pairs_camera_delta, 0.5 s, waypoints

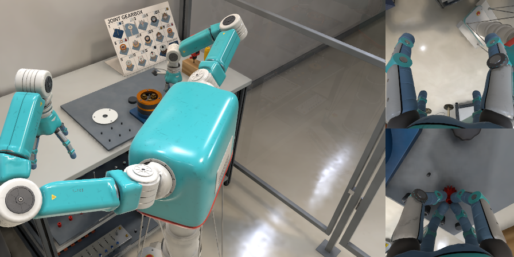R -96 -171 1830, -6 77 64, 72 -41 56, 12, tips 0 -15 121, 11 0 120, 0 11 120, -11 0 120. L -397 54 1057, -6 77 64, 33 -59 74, 126, tips 0 73 123, 73 0 123, 0 -73 123, -73 0 123. Base. Camera 1947, 6 -77 -64

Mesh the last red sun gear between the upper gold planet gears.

R: position x=+0 y=+2 z=+1 rotation rx=+0.4 ry=-0.2 rz=-0.1 grip=-1 thumb thumb_x=+0 thumb_y=+3 thumb_z=+2 index index_x=+0 index_y=+0 index_z=+3 middle middle_x=+0 middle_y=+1 middle_z=+3 ring ring_x=-1 ring_y=+0 ring_z=+3 | L: position x=+0 y=-1 z=+0 | base forward=+0 left=+0 turn_left=-0.1
